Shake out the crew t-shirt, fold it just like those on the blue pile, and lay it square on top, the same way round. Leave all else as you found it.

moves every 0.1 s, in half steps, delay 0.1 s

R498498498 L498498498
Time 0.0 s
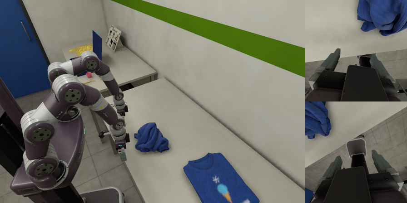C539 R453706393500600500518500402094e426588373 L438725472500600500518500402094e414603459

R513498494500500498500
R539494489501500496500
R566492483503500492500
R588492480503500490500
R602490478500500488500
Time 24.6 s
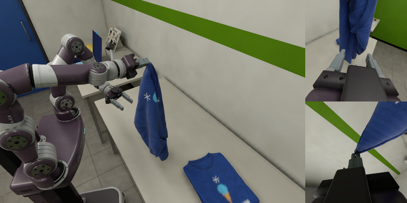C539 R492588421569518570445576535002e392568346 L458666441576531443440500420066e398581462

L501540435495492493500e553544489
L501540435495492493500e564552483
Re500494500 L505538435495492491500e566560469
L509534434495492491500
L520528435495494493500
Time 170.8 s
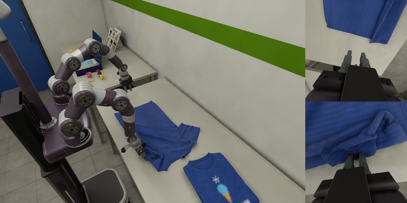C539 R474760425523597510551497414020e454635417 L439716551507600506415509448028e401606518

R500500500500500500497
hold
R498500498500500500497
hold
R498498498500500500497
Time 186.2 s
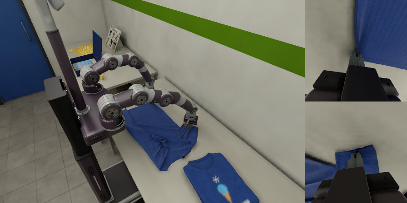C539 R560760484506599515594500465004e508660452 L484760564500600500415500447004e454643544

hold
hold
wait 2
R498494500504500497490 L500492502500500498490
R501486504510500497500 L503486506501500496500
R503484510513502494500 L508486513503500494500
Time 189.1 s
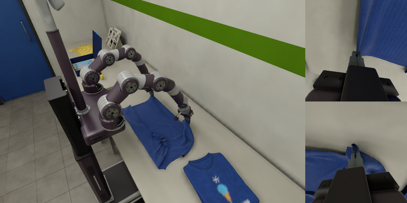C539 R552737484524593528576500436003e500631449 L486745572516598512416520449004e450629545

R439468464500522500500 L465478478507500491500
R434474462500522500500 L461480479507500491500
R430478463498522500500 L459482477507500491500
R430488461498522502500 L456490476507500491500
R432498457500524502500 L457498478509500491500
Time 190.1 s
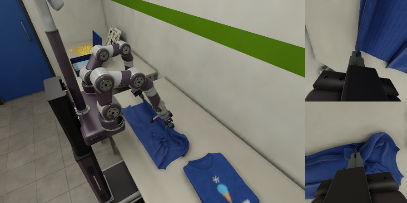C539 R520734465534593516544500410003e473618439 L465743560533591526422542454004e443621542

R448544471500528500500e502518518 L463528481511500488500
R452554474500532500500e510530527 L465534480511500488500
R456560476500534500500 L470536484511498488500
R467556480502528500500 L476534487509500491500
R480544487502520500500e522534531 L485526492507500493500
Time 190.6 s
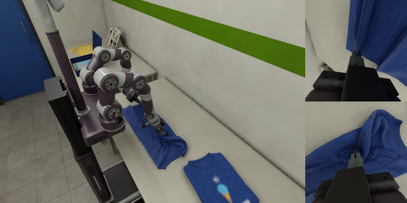C539 R508747458537593506519499402003e473625444 L457751556541584534427553457004e442633543

R491526493500512500500 L491516495
R497510496
hold
R498498498
hold
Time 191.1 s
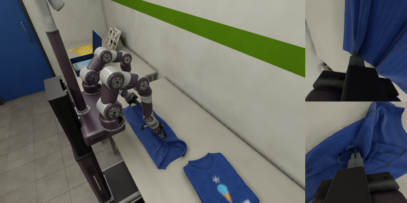C539 R506752457537593504512500401003e476630448 L456754555543583536428556458004e442639544

hold
hold
hold
R502504500500502502500 L498510498
R506508501 L496520499
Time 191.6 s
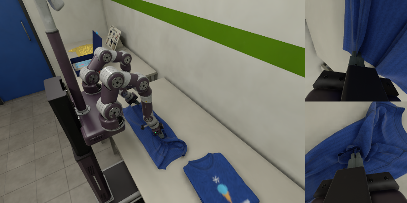C539 R506752457537593504512500401003e476630448 L456754555543583536428555458004e442639543

R506506501500500502500 L496516501
hold
hold
hold
R500500498500500500530 L500498498500500500524
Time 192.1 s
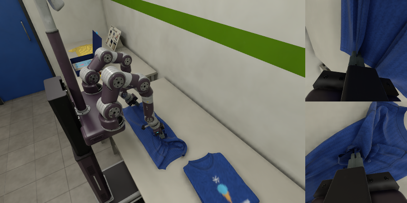C539 R507754457536593504511500401003e477631448 L455757555543583536428555458004e442642544

L500498498
hold
hold
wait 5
R498490500505500505500e505488489 L494494497498500502500
R496478499510498513500 L487484496495500507500
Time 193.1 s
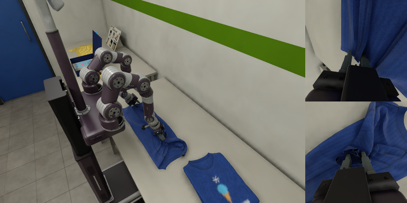C539 R508754457536593504511500401033e478632448 L455757555543583536428556458027e442642544

R494456501513498518500 L487464494491500511500
R492440501511498523500 L490446489488500516500
R499430504503498522500 L494430487484500518500
R507432507494500519500 L500424484481500521500
R514438514492500515500 L504426481481500521500
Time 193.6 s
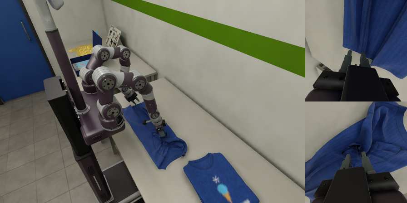C539 R507744458522597512512509401033e474621440 L453749553535589529423546455028e441626543

R517444518492500513500 L508432483484500518500
R512448517493500511500 L506440483488500514500
R508454511495500507500 L504452483489500510500
R501470506497500504500 L500466488493500507500
Re606448565
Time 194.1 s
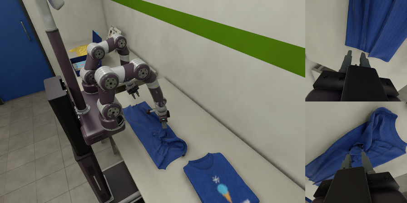C539 R510728462510599506512504401033e478608443 L454730549521596516418526450028e438606536

Re607454564
Re607456562
Re607454562
Re607454562
Re607454562
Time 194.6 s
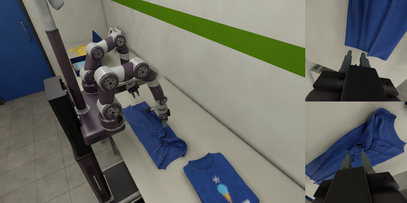C539 R510726462509599505511504401033e478607443 L455729548519597514417524449028e437604535

Re607454562
hold
hold
R500500498500492500495
R500502498500484500500
R500504498498474498500 L500498498
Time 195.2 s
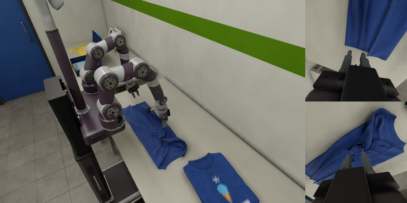C539 R510727462509599505513504401032e478607443 L455729548519597514417524449028e437604535

R500506498498468498500
R500508498498466498500
R500508500498466498500
R500508500496466499500
R500508498496464499500
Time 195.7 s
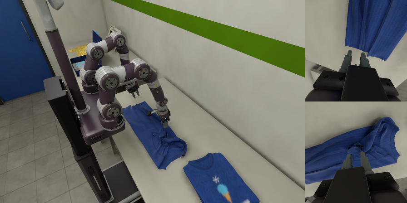C539 R511728462509599505537502407028e480609443 L455729548519597514417524449028e437604535

R502508498498464500500
R502506500498466500500
R502508500498466498500
R502508500498466498500
R500508498498466498500
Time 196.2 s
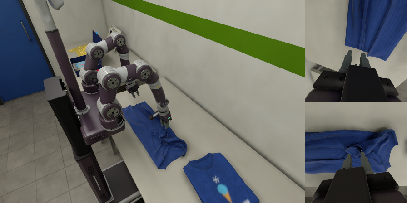C539 R512731462508600505567499426028e481611444 L455729548519597514417524449028e437604535

R500508498496466499500
R500508498496466499500
R500508498498466498500
R500508498498466498500
R500510498498466498500
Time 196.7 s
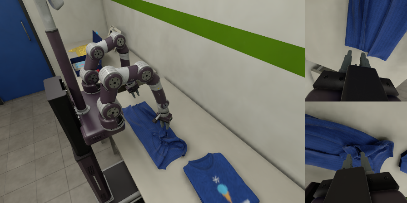C539 R512734462507600505587496450028e483613445 L455729548519597514417524449028e437604535

R500510500498466498500
R500510500498466498500
R500508500498466498500
R500508500496466499500
R500508500496466499500
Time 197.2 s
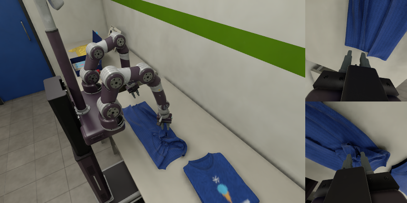C539 R512737462507600505598494480028e484616445 L455729548519597514417524449028e437604535

R500508500498466498500
R500506498498474500500
R500504498498482500500
R500500498500490500500
hold
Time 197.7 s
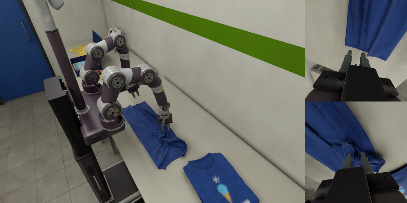C539 R513739462506600503600494506028e485618446 L455729548519597514417524449028e437604535

hold
hold
R504502497499500504492
R508508497498500512500
R510514499497500521500
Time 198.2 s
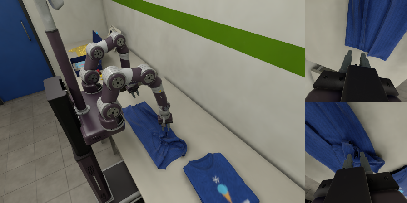C539 R513739462505600503600495508020e486618446 L455729548519597514417524449028e437604535

R512514498498498527500
R510516499496498529500
R508516497496498527500
R504516497496498527500
R499518496498500527500
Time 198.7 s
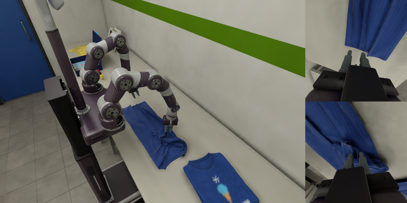C539 R516743462482598500598518509020e495627446 L455729548519597514417524449028e437604535

R497522496497500521500
R496526497498500512500
R492528497499500506500
R486528498
R486522498
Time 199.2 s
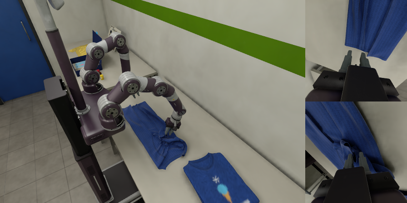C539 R516749461466594497594534509020e501638447 L455729548519597514417524449028e437604535

R488514498
R492506499
hold
hold
hold
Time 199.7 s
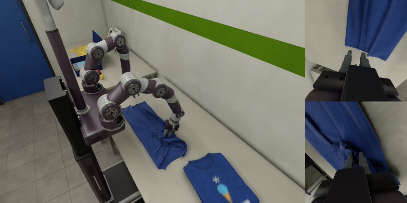C539 R513754461466594497594534509020e500640448 L455729548519597514417524449028e437604535

R498502498
R496504499
hold
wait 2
R498498498500500500495
hold
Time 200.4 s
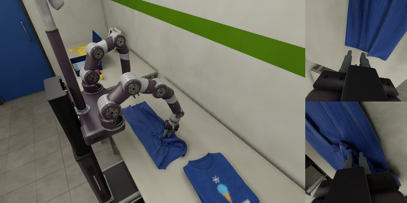C539 R513754461466594497594534509020e500641448 L455729548519597514417524449028e437604535

R500498498500500500495
hold
R498500500500500500497
hold
R498498500500500498497
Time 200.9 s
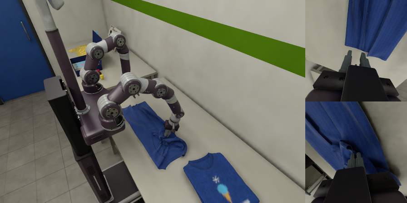C539 R513754461466594497593534509006e501641448 L455729548519597514417524449028e437604535

hold
hold
hold
hold
R498498498502500500505
hold
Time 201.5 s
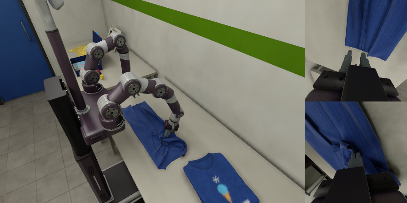C539 R513754461466594497594534509002e500640448 L455729548519597514417524449028e437604535

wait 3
R500500500
hold
hold
R498498498
R498494498498504498490
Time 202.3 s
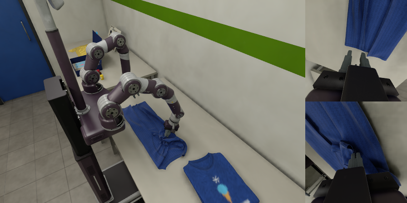C539 R513754461466594497594534509002e500640447 L455729548519597514417524449028e437604535

R502488500495510495500
R504480499495518491500
R504472497492526485500
R506470497490532483500
R507470495489532481500
